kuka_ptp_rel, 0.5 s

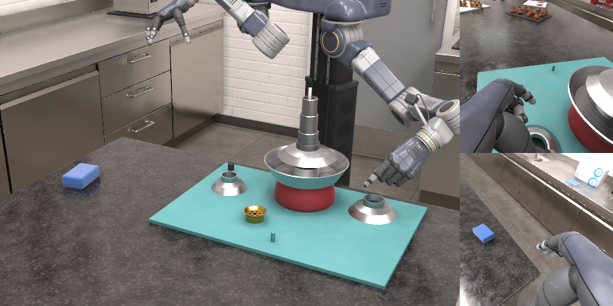R joints -58 90 48 114 -74 -99 -5, 473 -153 334, 24 34 -91, 82 -57 0, 96, tips 15 -12 123, 21 106 124, 4 106 125, -13 107 122, -28 104 102. L joints 92 61 -44 52 90 -88 -19, 380 614 119, 24 -62 -75, -93 -36 0, 52, tips 15 -1 124, 15 -93 125, 6 -44 74, -10 -40 66, -22 -39 59. Torso joints 630. Base. Camera 1535 1495 776, -57 -72 -39, -78 62 0

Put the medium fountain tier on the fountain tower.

R: PTP_REL {A1 0.08, A2 0.05, A3 0.03, A4 -0.06, A5 0.02, A6 0.00, A7 -0.03}
L: PTP_REL {A1 2.08, A2 -0.95, A3 0.55, A4 -5.26, A5 -0.67, A6 1.31, A7 -5.49}
L: GRIP(52.4)
